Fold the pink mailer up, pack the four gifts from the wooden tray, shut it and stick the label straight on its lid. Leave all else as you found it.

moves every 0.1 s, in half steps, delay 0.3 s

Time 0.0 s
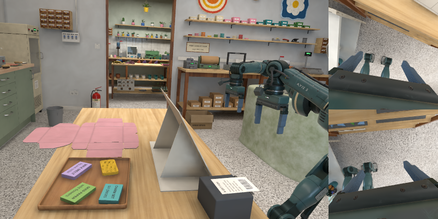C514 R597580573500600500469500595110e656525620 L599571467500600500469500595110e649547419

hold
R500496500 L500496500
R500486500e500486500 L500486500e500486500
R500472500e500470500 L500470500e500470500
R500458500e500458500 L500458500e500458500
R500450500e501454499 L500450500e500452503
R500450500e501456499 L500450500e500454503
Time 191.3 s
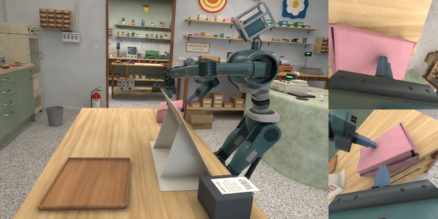C514 R541585639424562481506537593000e571553724 L511591633502592538506462592000e554526552

R505478552509492473500e523444553 L501510499
R501480557511490469500e529448553 L501512499
R497482561511490463500
R495486559511490463500
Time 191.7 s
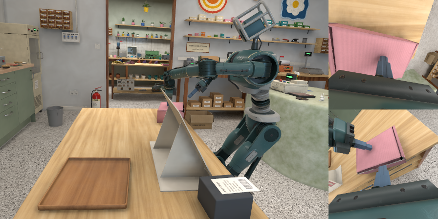C514 R544580648434572481507532595000e574545733 L511592633502592538506461592000e554525552

R498492537507492476500
R499498513
hold
hold
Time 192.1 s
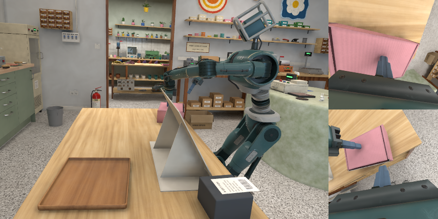C514 R544576661455588483507522597000e581535744 L511593633502592539506461592000e554526552

hold
hold
R501500499
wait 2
R499500499
hold
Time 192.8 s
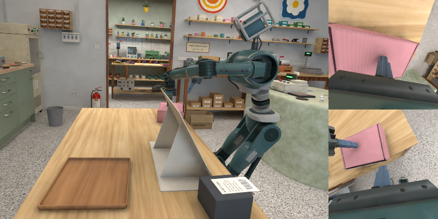C514 R544576663459590483506521598000e582534745 L511593633502592539506461592000e554526552

hold
R509504528501494496500 L501476499
R516508555506488491500 L504446493
R519510566507484490500 L515426470
R518512565505484489500 L529432439
R515510565505484489500 L536458420497502500500
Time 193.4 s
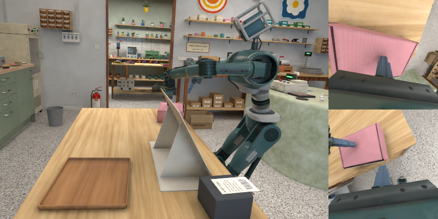C514 R545576666462591483504520598000e584534747 L511590633502592538506462592000e554525552

R515508565506484491500 L540486416497504500500
R515508568506484491500 L542500413497506500500e544492426
R515510565507484490500 L542500407496508501500
R517510563507484490500 L542500405493510502500
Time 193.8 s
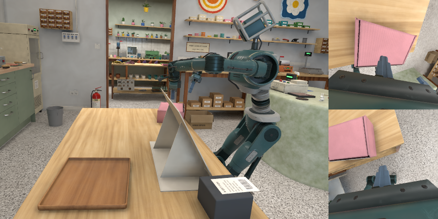C514 R549578681471594483493516598000e598531756 L518579620502593537507463593000e559518540

R519510563505484489500 L545502402492512503500
R521508565505484489500 L549500397490514504500
R518508565507484490500 L553500393487516504500e575494437
R517508563507484490500 L555500386487520504500
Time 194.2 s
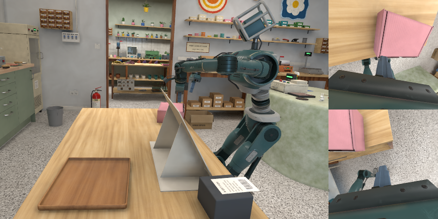C514 R553580695480596484482513598000e610529762 L527579600503594534513466593000e570517523

R515508565507486490500 L553498382486520503500
R515506565507486490500 L556498376485522504500
R518508565507484490500 L560500375483524506500
R518508565507484490500 L562498370482526507500
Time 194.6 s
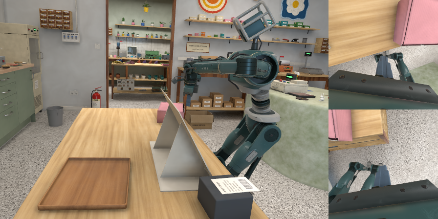C514 R557582708489598486472511595000e620527764 L538578576502597526527475593000e586517509

R515506559506486491500 L556496373482526507500
R509504537503490494500 L534498419487518504500
L512500470
R499502501501500499500
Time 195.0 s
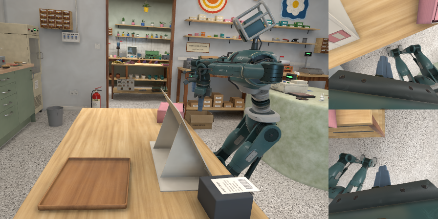C514 R561584722498599489461509592000e627525765 L551578549500599514544487589000e609521498

hold
hold
hold
B500501501
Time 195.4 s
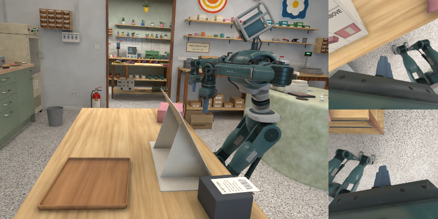C514 R562584725500600490459509591000e629525765 L554578542500599510549491587000e618523496

B500504505
B499509510
B499514515
B499518520
B499522525
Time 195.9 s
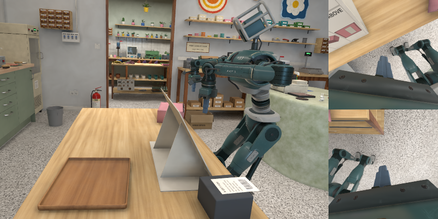C514 R561584724500600490459509591000e628525765 L554578541500600510548492587000e619523496

B498526529
B497530533
B497532536
B497534538
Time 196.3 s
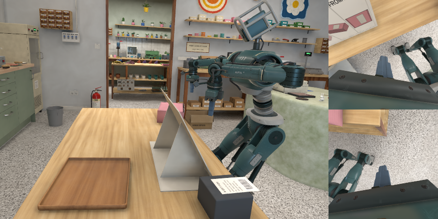C514 R556584712501600490453509588000e620525756 L560578529499600510543491590000e627523487

B497536539
B497537541
B496537542
B496537542
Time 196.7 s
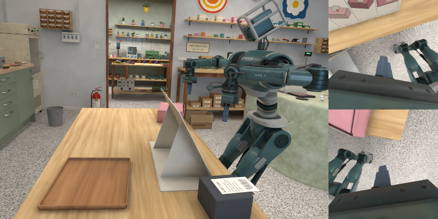C514 R549584688502600491444509583000e608525739 L572578506498600510533491594000e643523472

B497536540
B497535539
B497533537
B497531534
